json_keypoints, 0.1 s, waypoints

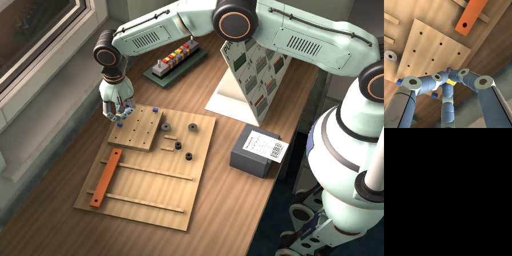R 649 159 102, 0 0 -100, 99 15 0, 5, tips 0 -8 146, 10 5 146, -11 6 146. Base. Camera 85 963 1149, 25 -61 -75, -92 -40 1
{"arm": {"points": [649.2, 158.5, 222.2, 636.4, 156.9, 102.2, 661.4, 160.8, 102.2], "thumb": [0.0, -8.5, 145.7], "index": [10.0, 5.1, 146.3], "middle": [-10.8, 5.7, 146.3]}, "base": [0.0, 0.0, 0.000]}

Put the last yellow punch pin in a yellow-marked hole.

{"arm": {"points": [641.7, 50.5, 251.0, 631.0, 50.4, 131.0, 651.0, 51.1, 130.9], "thumb": [0.0, -5.5, 144.7], "index": [2.4, 2.3, 142.7], "middle": [-2.8, 3.7, 142.3]}, "base": [-0.3, -0.1, 0.000]}
